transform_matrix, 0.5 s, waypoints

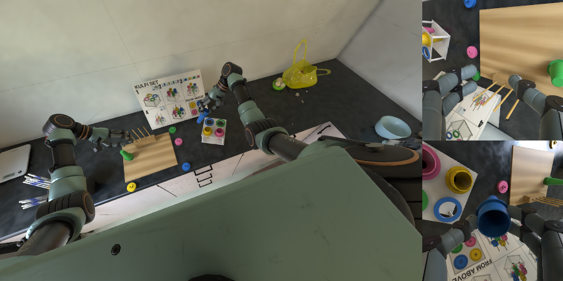R 607 -166 235, -3 55 -83, -6 83 55, 34, tips 0 -26 146, 12 25 147, -12 25 147. L 569 270 213, 0 -54 -84, 0 84 -54, 40, tips 0 29 146, 12 -28 147, -12 -28 146. Base. Head -20 61. Camera 117 -21 832, 45 -16 -88, -33 -94 0
right matrix: -0.997 -0.063 -0.033 0.607 -0.070 0.831 0.551 -0.166 -0.008 0.552 -0.834 0.235; gripper: 0.034; thumb: 0.000 -0.026 0.146; index: 0.012 0.025 0.147; middle: -0.012 0.025 0.147
left matrix: -1.000 -0.002 -0.002 0.569 -0.001 0.839 -0.545 0.270 0.003 -0.545 -0.839 0.213; gripper: 0.040; thumb: 0.000 0.029 0.146; index: 0.012 -0.028 0.147; middle: -0.012 -0.028 0.146
base: 0.000 0.000 0.000
head: -0.340 1.070

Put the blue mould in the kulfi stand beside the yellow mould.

right matrix: -0.997 -0.084 0.001 0.631 -0.083 0.994 0.076 -0.194 -0.007 0.076 -0.997 0.208; gripper: 0.019; thumb: 0.000 -0.014 0.142; index: 0.012 0.016 0.145; middle: -0.012 0.015 0.145
left matrix: -1.000 0.002 0.002 0.589 0.002 0.998 -0.057 0.341 -0.002 -0.057 -0.998 0.164; gripper: 0.041
